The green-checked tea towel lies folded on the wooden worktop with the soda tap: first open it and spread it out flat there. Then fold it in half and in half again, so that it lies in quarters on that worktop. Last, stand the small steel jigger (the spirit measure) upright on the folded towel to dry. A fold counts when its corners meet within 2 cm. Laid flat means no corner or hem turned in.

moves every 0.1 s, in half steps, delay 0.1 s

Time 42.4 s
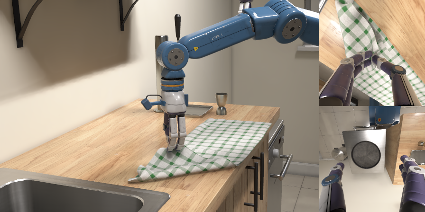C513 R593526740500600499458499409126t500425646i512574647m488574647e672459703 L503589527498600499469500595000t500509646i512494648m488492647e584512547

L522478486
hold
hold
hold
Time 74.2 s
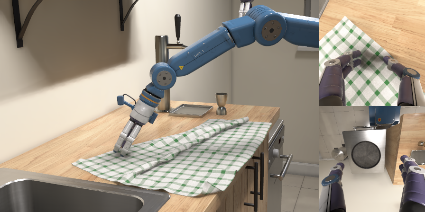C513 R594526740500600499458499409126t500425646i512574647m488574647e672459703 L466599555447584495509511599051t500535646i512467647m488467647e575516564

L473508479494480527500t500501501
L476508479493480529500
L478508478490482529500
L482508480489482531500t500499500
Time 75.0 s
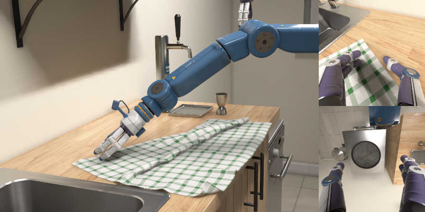C513 R594526740500600499458499409126t500425646i512574647m488574647e672459703 L452600549423559477483516597050t500534646i512467647m488467647e572526569

hold
hold
L528504502497498501500
hold
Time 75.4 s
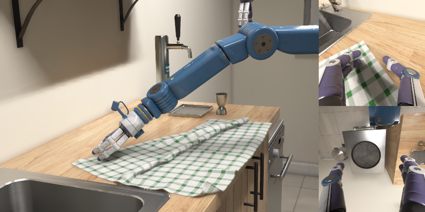C513 R594526740500600499458499409126t500425646i512574647m488574647e672459703 L451600549422557475481516597050t500534646i512467647m488467647e572527570

hold
L531496501509498497500t500495500i500505500m500505500
L532486500519498496500
L538472501523498491500t500494500i500505500m500505500
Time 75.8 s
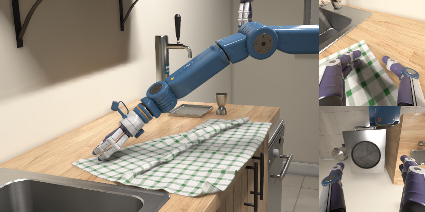C513 R593526740500600499458499409126t500425646i512574647m488574647e672459703 L451600549423559477481512597046t500532646i512469647m488469647e572527570

L550462505521496483500t500498500i500501500m500501500
L564460512516498470500t500493498i500505499m500505499
L574468516505504460500t500499500i500501500m500501500
L579480515500508454500t500494498i500504499m500504499
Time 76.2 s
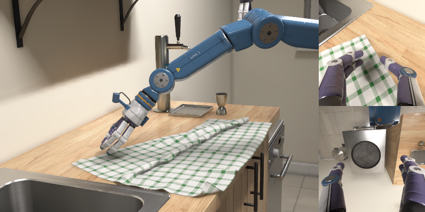C513 R593526740500600499458499409126t500425646i512574647m488574647e672459703 L458594550433573485481502598036t500526645i512474646m488473646e574518565

L583494510498506453500t500501500i500500501m500500501
L580508503499506456500m500501500
L577520501498506460500
L564528498497504469500
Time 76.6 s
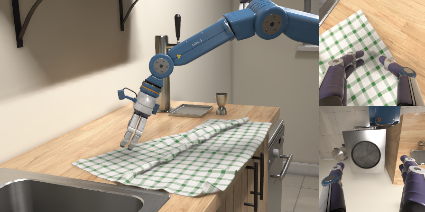C513 R593526740500600499458499409126t500425646i512574647m488574647e672459703 L473595553458590488489508599034t500526645i512474647m488474647e576511564

L544530496498500482500t500501501
L529526493498498492500
L519520493
L518522491
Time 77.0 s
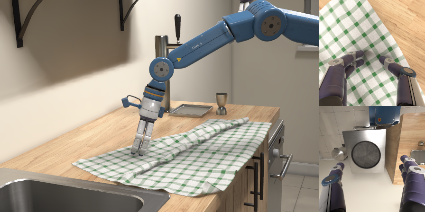C513 R593526740500600499458499409126t500425646i512574647m488574647e672459703 L478600554467594489491509599034t500525645i512474647m488475646e576513564

hold
Lt500503501
Lt500504502
hold
L512520489497500498500t500505502m500501501
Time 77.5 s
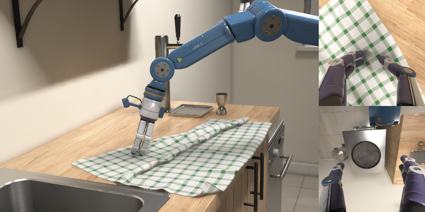C513 R594526740500600499458499409126t500425646i512574647m488574647e672459703 L478600554467594489491508599033t500524644i512474647m488474646e576513565

L505518489499500502500
L497518491502498508500t500506502
L485516490500496514500
L480516491499496516500
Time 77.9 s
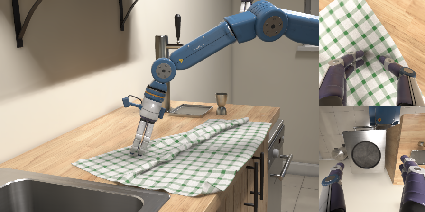C513 R595525740499600499458499409126t500425646i512574647m488574647e672459703 L477600554463592491491506599034t500526645i512474647m488475646e576514564

L478516493499496516500t500504502m500499502
L480514491499494516500
L481514489500494517500t500503501m500498503
L481514489500494517500t500501500m500497502
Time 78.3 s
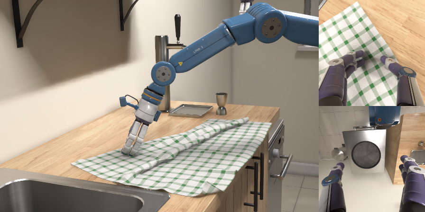C513 R594526740500600499458499409126t500425646i512574647m488574647e672459703 L471600554453587489488506599037t500529647i512474647m488477645e575515565

L482514488499494519500t500499499m500496503
L482514488499494519500t500497498m500494503
L483512489499494519500t500497499m500493504
L485512490499496519500m500492504
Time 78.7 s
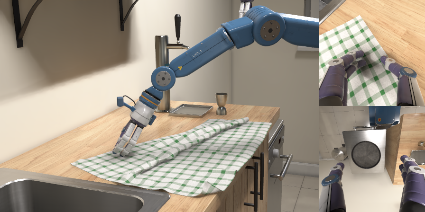C513 R594525740500600499458499409126t500425646i512574647m488574647e672459703 L464599553442581487484504599035t500528646i512474647m488479645e574517565

L485512490498496521500m500491504
L488512489498494518500
L494512491499494516500m500491503
L502512494
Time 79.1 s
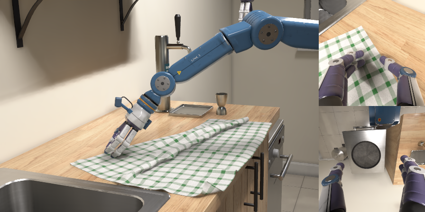C513 R594525740500600499458499409126t500425646i512574647m488574647e672459703 L459599552433572484481504598035t500527646i512474647m488476647e573520567

L511512495499498504500m500492502
Lm500492502
hold
Lt500498500i500502500m500495502
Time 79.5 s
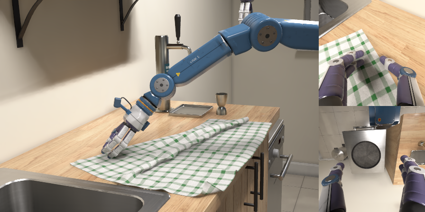C513 R594526740500600499458499409126t500425646i512574647m488574647e672459703 L457599552430570483480504598035t500527646i512474647m488475647e573521567

L518504495503500499500t500497499i500503499m500501500
L521492495505500496500t500493498i500506498m500506499
L527478499507500490500t500490497i500509498m500509498
L539460507507502483500
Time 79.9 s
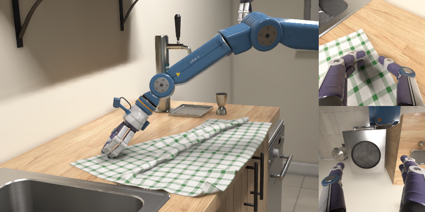C513 R593526740500600499458499409126t500425646i512574647m488574647e672459703 L457599551432572485480502598027t500522644i512478646m488477646e573520567

L558448518506502473500t500504502i500498501m500498501
L575448524506502463500
L585456531504504459500
L591464537505504457500
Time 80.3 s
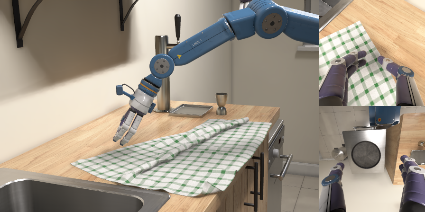C513 R594526740500600499458499409126t500425646i512574647m488574647e672459703 L468590556448585491484501599027t500523645i512479646m488478647e576511564

L595474545501504462500m500499500
L601482554501506469500i500499500
L610486562500508476500
L613488564498508477500
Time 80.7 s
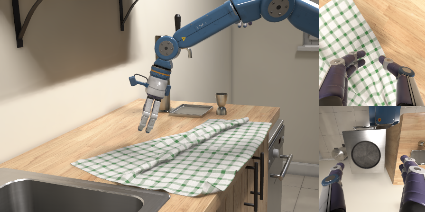C513 R593526740500600499458499409126t500425646i512574647m488574647e672459703 L486586569469595495490502599030t500524646i512478647m488477647e582499563

L610492562499506480500
L607494563499506480500
L606494564500508478500
L605494566500508478500
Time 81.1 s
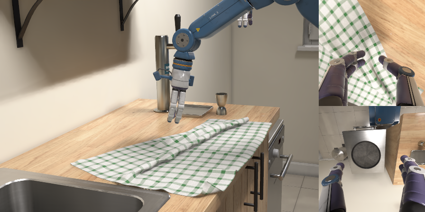C513 R593526740500600499458499409126t500425646i512574647m488574647e672459703 L508585584481598496497503600030t500524646i512477647m488477647e590488561

L605494566502508479500
L605496566502508482500
L598500562502508487500
L593508558499508490500
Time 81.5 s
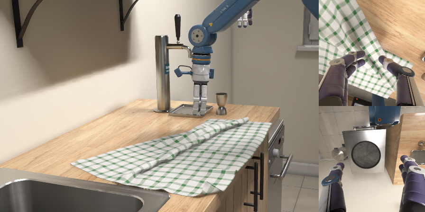C513 R593526740500600499458499409126t500425646i512574647m488574647e672459703 L529584599493600498504502600030t500524646i512477647m488477647e595479566

L587514556499506494500
L586518555499506497500
L585518557498506499500
L585518557498506499500
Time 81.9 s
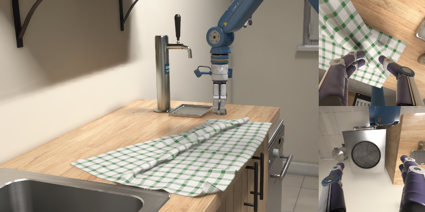C513 R593526740500600499458499409126t500425646i512574647m488574647e672459703 L546587612496600497510503599030t500524646i512477647m488477647e600471578

L576516551500504500500
L563514542502504501500
L540510527
L518504510
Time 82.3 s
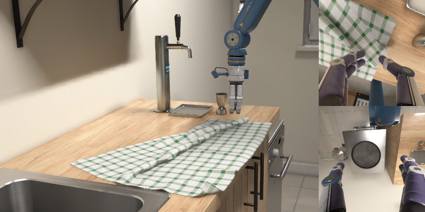C513 R593526740500600499458499409126t500425646i512574647m488574647e672459703 L561591623496600496513505599030t500524646i512477647m488477647e609466599

L504502501501500498500
hold
Li500499500m500499500
L504506501501500498500t500503500i500497500m500497500
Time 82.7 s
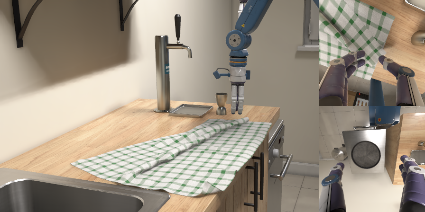C513 R593526740500600499458499409126t500425646i512574647m488574647e672459703 L561591623496600496513504599030t500524646i512477647m488477647e611466603

L502518504503502495500
L502530504503502495500
L502534501502500497500
L500530500501500498500
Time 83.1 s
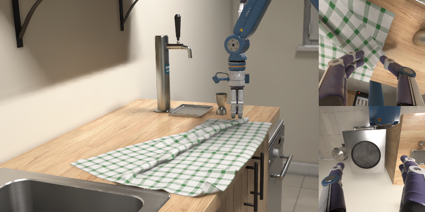C513 R593526740500600499458499409126t500425646i512574647m488574647e672459703 L562596624499600498514502599036t500527646i512474647m488474647e607468603

L501522498
L504514498
hold
hold
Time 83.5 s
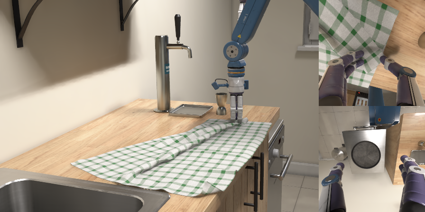C513 R593526740500600499458499409126t500425646i512574647m488574647e672459703 L561600625500600498514502599036t500527646i512474646m488474647e603471605

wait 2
Lt500498499i500501500m500501500
Lt500494500i500505500m500505500
hold
Lt500495500m500505500
